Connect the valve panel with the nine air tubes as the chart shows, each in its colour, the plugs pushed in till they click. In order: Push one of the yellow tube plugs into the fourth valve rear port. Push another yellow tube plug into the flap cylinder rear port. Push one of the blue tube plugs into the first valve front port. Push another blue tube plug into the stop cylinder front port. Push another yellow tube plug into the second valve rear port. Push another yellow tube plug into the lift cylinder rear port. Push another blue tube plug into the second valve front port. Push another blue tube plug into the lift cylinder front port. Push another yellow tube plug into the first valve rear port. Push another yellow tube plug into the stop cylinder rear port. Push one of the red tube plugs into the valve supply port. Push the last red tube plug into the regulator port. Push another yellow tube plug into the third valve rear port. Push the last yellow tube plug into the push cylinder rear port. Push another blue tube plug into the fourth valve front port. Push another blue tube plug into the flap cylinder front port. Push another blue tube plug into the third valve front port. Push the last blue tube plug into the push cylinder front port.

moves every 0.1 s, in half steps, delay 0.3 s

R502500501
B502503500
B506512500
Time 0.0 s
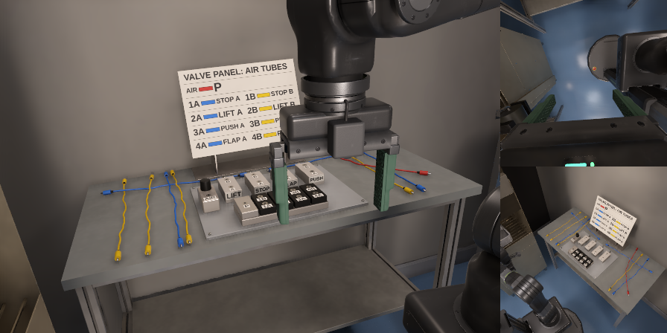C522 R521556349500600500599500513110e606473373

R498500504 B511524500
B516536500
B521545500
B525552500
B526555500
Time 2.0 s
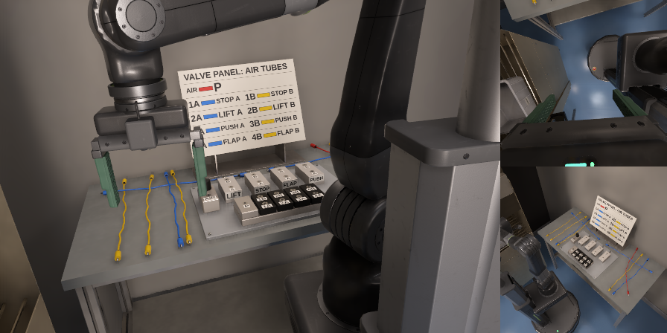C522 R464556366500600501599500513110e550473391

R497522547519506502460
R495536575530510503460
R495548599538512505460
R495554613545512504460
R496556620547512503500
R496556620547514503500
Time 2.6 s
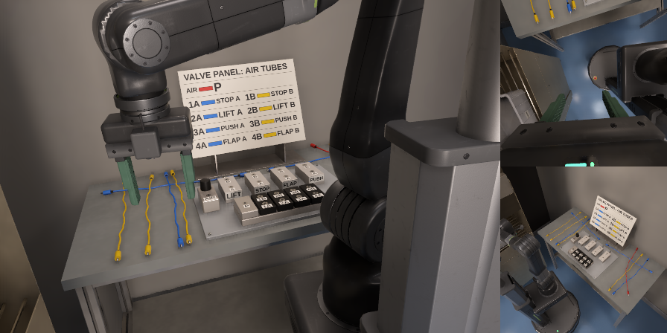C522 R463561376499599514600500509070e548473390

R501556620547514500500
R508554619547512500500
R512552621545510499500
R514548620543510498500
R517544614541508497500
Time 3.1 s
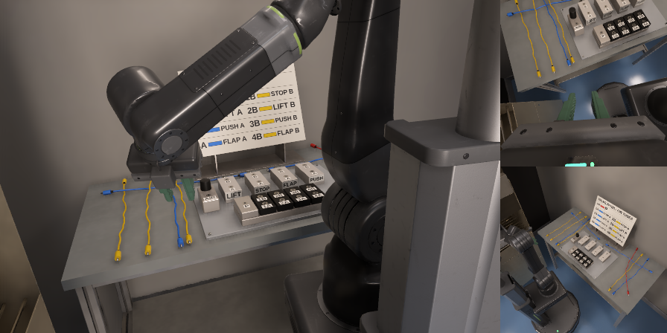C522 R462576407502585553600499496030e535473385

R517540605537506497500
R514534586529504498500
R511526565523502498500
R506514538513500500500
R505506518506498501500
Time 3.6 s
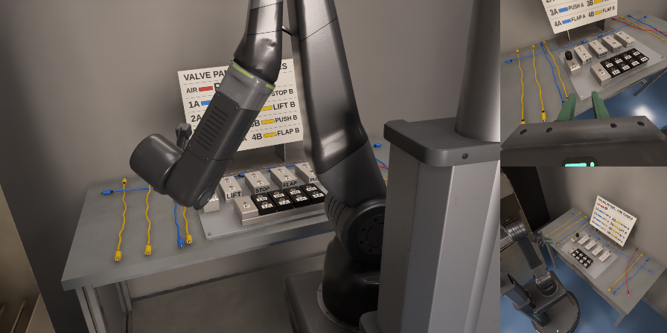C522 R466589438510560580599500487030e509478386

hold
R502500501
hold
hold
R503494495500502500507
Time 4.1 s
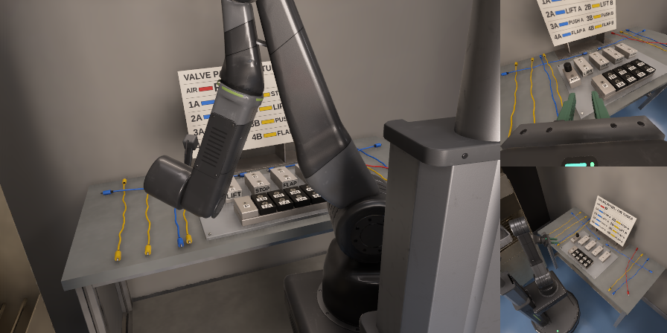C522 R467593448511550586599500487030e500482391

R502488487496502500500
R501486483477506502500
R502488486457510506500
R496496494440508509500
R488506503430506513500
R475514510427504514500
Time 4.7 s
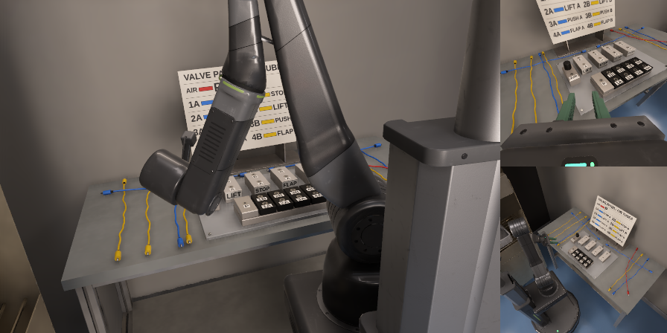C522 R467591445513556582599500485037e505480390

R469520514430500513500
R464528516431498514500
R464532516430498513500
R464536516427498514500
R465538512424498515500
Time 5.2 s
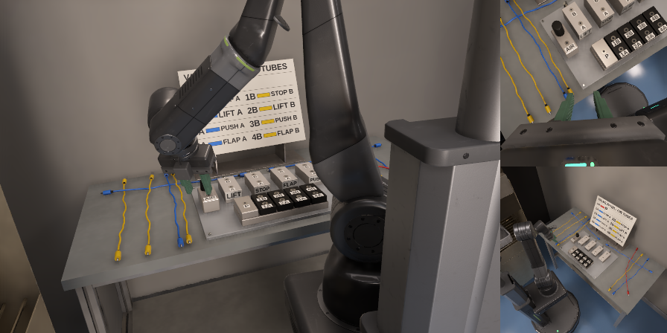C522 R462593446507594533598499480037e518476395

R474540508424500515500
R482540505424500515500
R490544502427500514500
R496550500437502512500
R500556496456502508500
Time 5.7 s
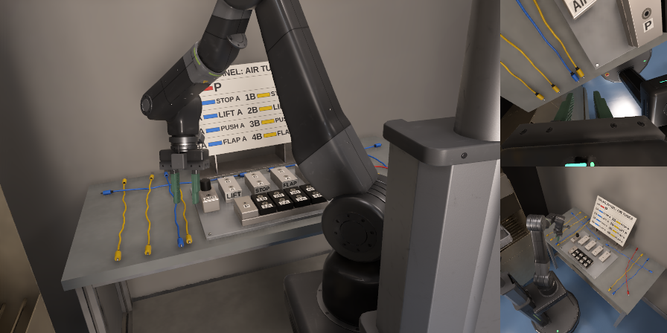C522 R453603450494594466598500481037e502486418

R503556493476500504500
R503542495
R504522497
R504508497500500500500
hold
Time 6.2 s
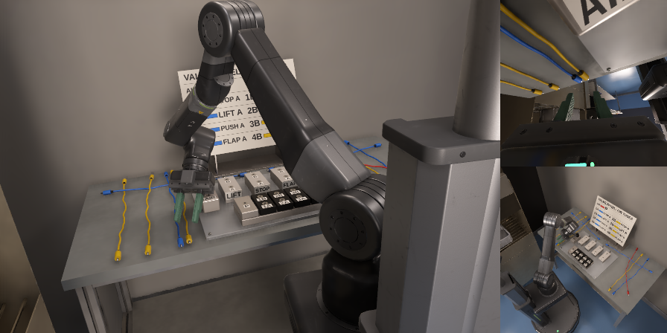C522 R451617451486567427598500481037e490505444

hold
hold
hold
hold
R504496497
hold
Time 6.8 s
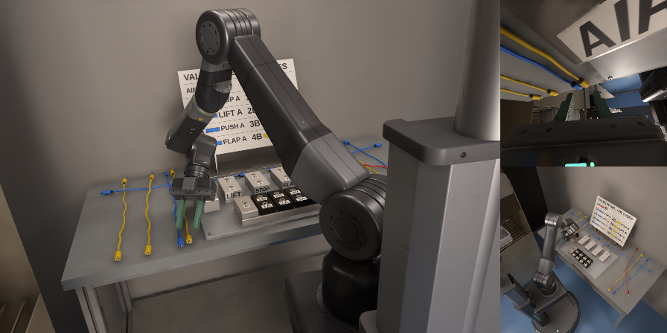C522 R451620451486566426598500481037e489507445

R504498497
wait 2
R502502496500490500500
R502506496500480500500
R500514496500478500500
R500518496500480500500
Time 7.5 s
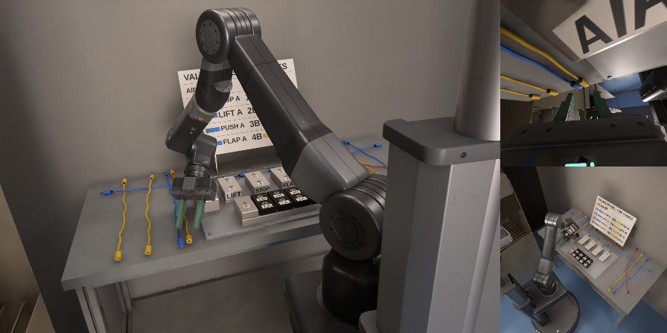C522 R451620450486566426598500482037e489507445

R502522496500488500500
R503524499
R504520500
R503512499
R502510496500498500500
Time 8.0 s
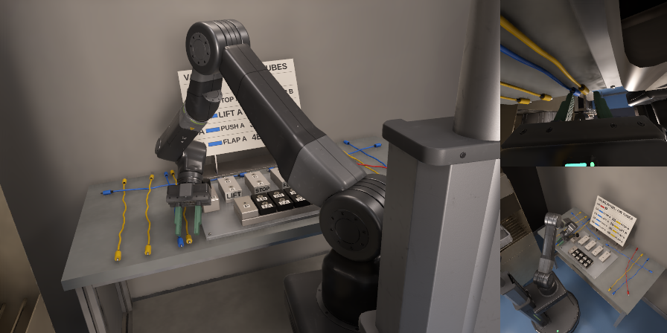C522 R451625450498566425600499497037e483512446

hold
hold
hold
hold
R501498494
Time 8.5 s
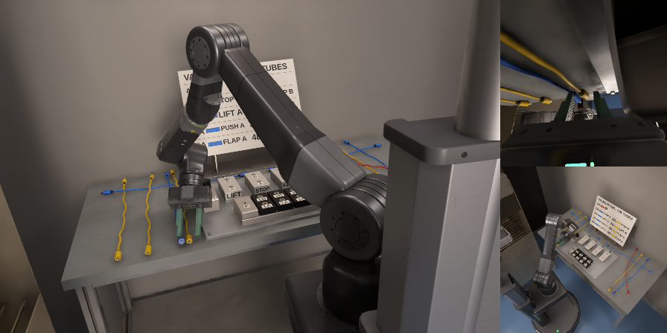C522 R451626451498565424600501498037e482514447

R501488494
R503476495
R504468497
R503474499
R503486499
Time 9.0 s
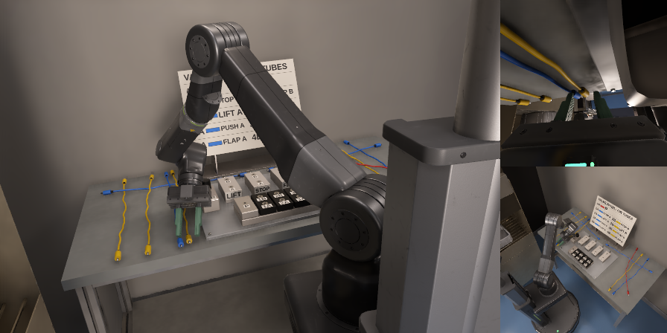C522 R451625450499565424600500498037e483513447

R501492498
hold
hold
hold
R502510496
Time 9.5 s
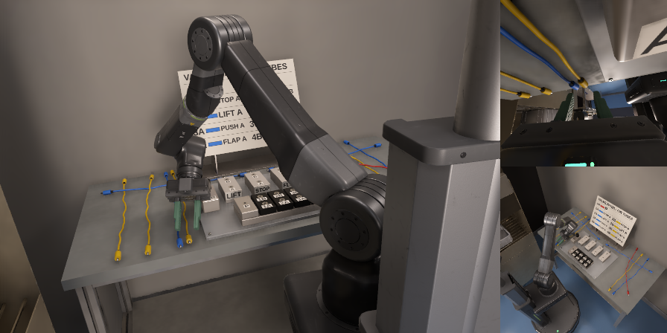C522 R451620450499565424600500498037e484510445

R502522496
R502528496
R501526498
R503520499
R503512499502498501500
R504510497
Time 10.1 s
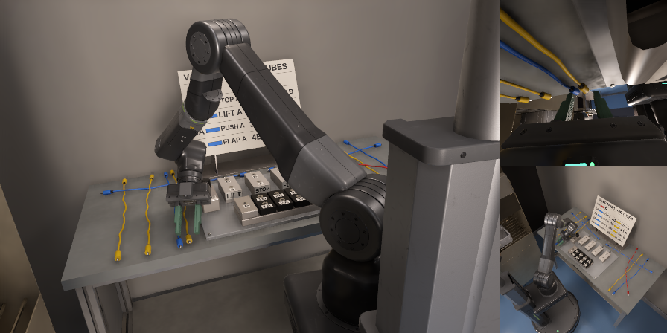C522 R451624450499565424600500498037e483512446

hold
hold
hold
hold
R501490494
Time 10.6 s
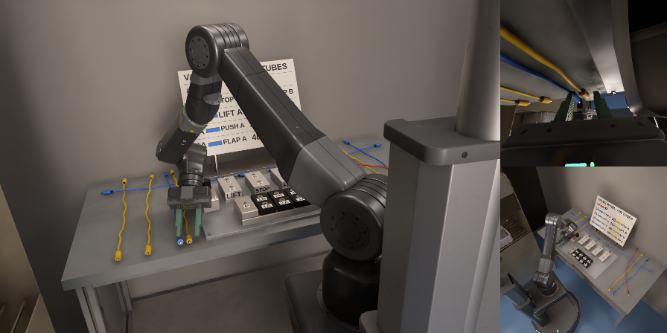C522 R451626450498565424600501499037e482514447

R501474494
R502462496
R504462497
R504474497
R503486499
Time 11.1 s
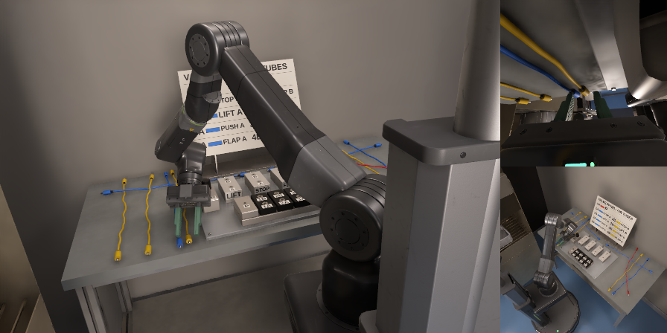C522 R451625450499565424600501499037e483512445

hold
hold
hold
R503508499
R503518499500502500500
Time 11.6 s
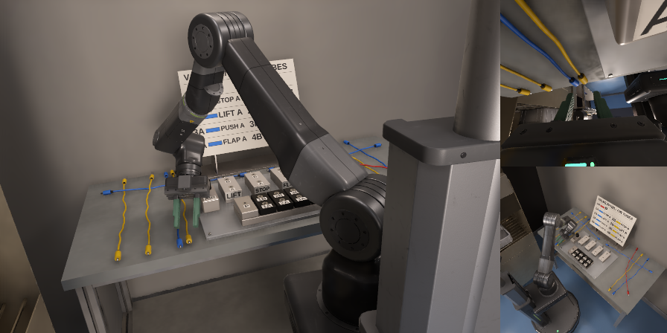C522 R451618449499566425600500499037e485508443

R502524501
R503524499
R503524499
R503524499500500500500
R503518499
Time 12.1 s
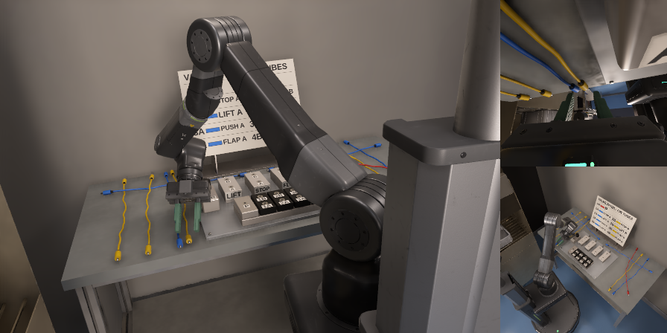C522 R451623450499566425600500498037e484510445

R501510498
R502508496
hold
hold
hold
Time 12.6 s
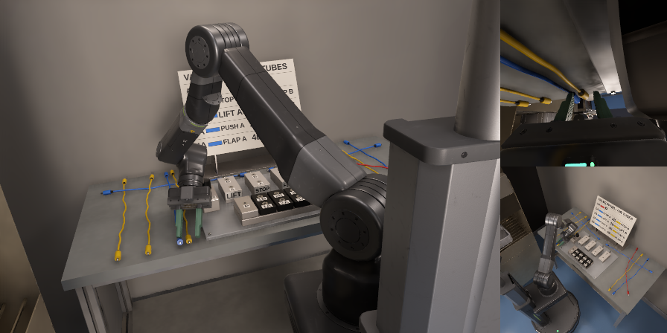C522 R451626450498565424600500498037e482514447

R502490496
R501472498
R501462498
R503464499
R503476499
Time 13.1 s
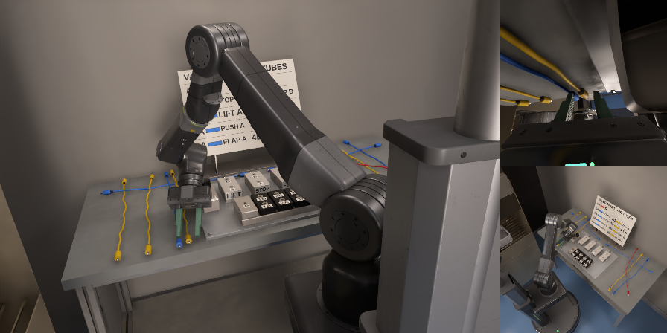C522 R451625450498565424600500498037e482513447

R503486499
R503494499
hold
hold
R503500499496490500493
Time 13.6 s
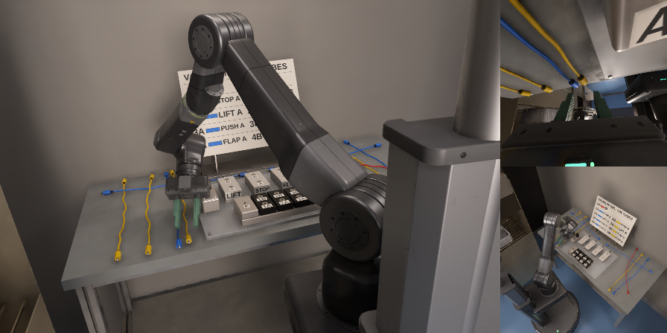C522 R451619450499566425600500498037e485509444

R505504498494478499500
R505510498494472499500
R508512497494472499500
R507514499494476499500
R505518498496482500500
R504520497497490501500
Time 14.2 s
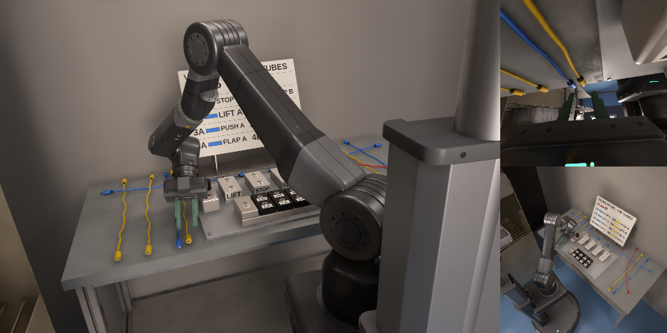C522 R451620450509563423599500511030e481513445

R503522499500496500500
R502518501
R503510499500500500500
R504504497
hold
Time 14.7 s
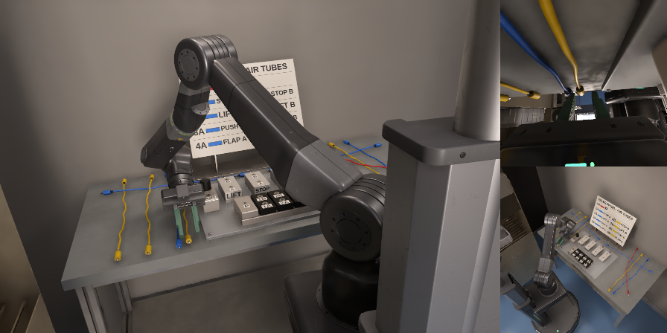C522 R452625450520560423597500525030e476519446

hold
hold
hold
R503498499500500500470
hold
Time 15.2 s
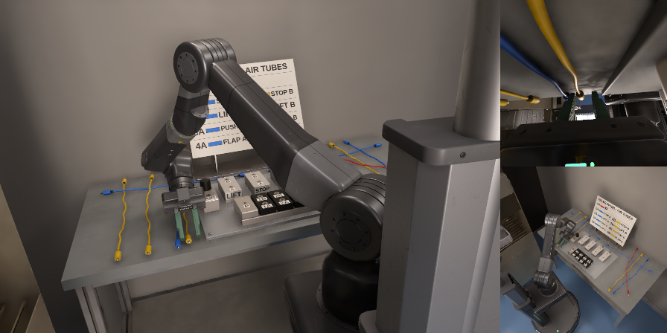C522 R452627450520560423597500525030e475520447

hold
hold
hold
hold
hold
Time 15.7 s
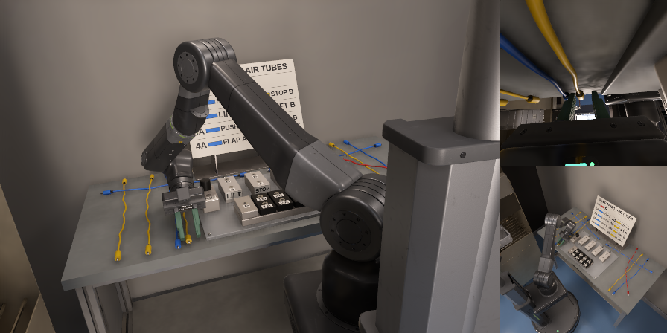C522 R453627450520560423597500525024e475520447

hold
R501496498
R501488498
R500470496502500501500
R497444492506502501500
R493418486512506503500
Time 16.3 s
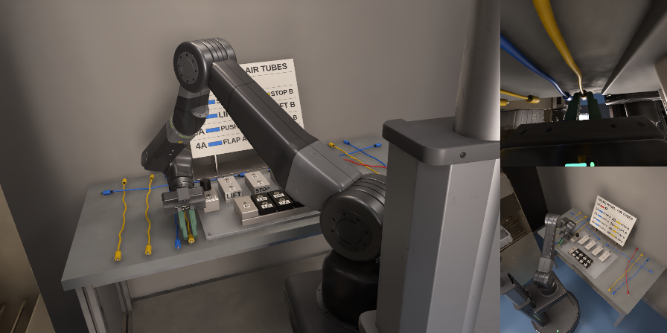C522 R453627450520560423597500525013e475520447

R491396476518508504500
R492384470524510505500
R493384468528510507500
R498390471531512506500
R503392470531514504500
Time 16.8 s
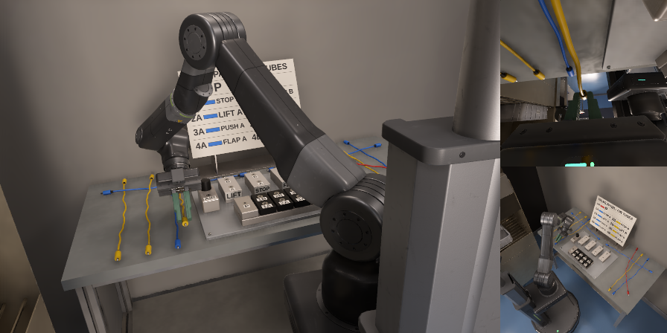C522 R451609447516567427598500522013e483506437

R511394472533514505500
R520398476538514505500
R530406483540516504500
R539416492541516502500
R550430506543518498500
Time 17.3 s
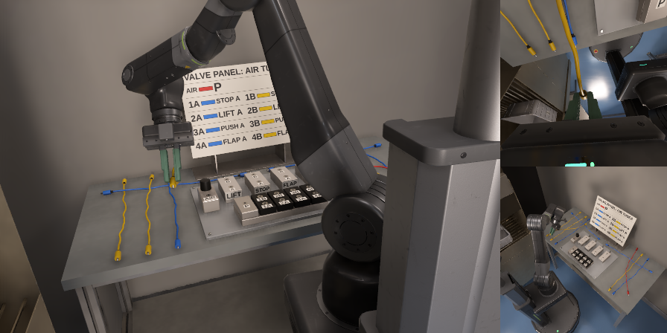C522 R450580439505586449600499510013e505483413

R559448521546520497500
R570468535546520497500
R582490552546518495500
R590512562545518493500
R595532569545518490500
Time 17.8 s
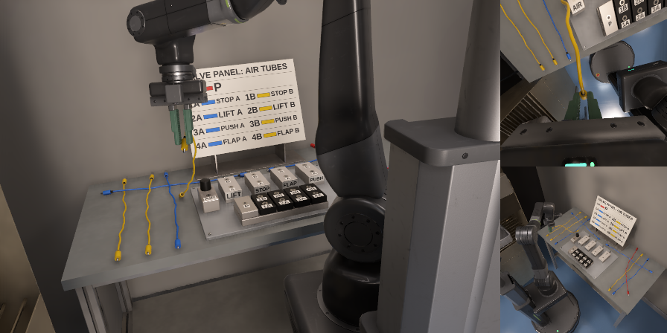C522 R462559439499599486600500493013e532473394

R596544572543516489500
R594554573540514490500
R592560572537510491500
R594564569534510489500
R595564565527508490500
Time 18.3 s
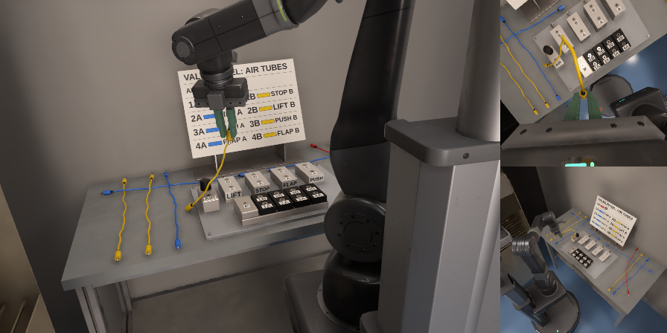C522 R486563456507596527597500476013e547473386

R592566563521506492500
R587568559519506493500
R582570552513506495500
R576570545508504497500
R565568540504504497500
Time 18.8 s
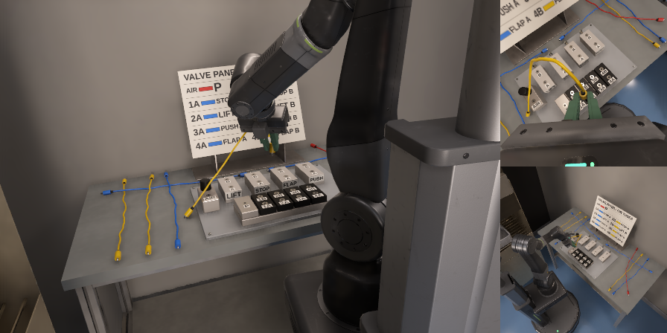C522 R508578472516585549595500468014e543473389

R554566535
R543562531501502498500
R532552526
R519542520
R511532514
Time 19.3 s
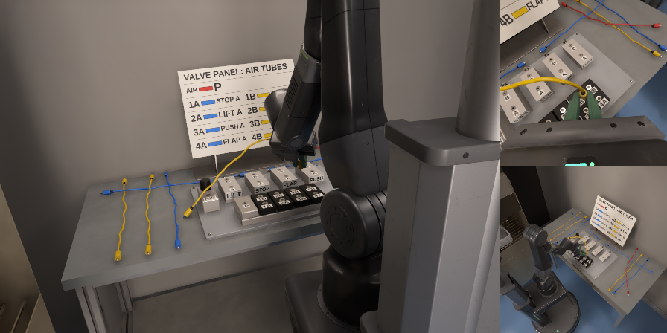C522 R529598486522580556593500464014e534475408

R505518509
R503506504
hold
hold
hold
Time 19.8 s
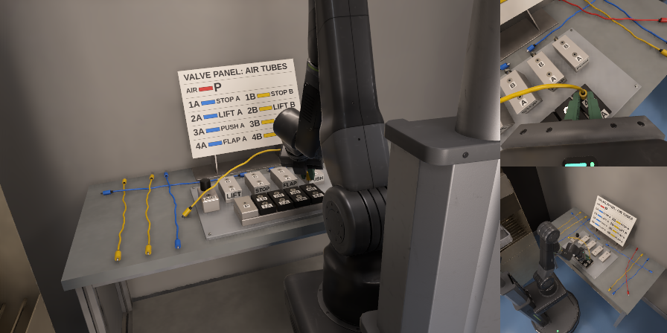C522 R534609491522580556593500463014e535479424

R500500500
R499504502
R500514504
R500520504
R501518503
